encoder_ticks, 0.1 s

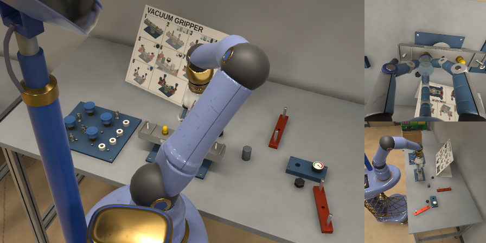R joints -113 -35 -109 121 -42 54 -22, 427 -63 163, 0 0 -100, 64 77 0, 28, tips 0 -22 146, 20 11 146, -18 11 146. Torso joints 572. Base. Camera -602 -137 1145, 73 9 -68, 13 -99 1
759,1654,807,3429,1572,2666,1795,28,0,-22,146,20,11,146,-18,11,146,572,0,0,2048

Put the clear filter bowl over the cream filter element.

753,1649,798,3433,1563,2658,1802,13,0,-8,139,0,0,136,2,2,136,572,0,0,2048
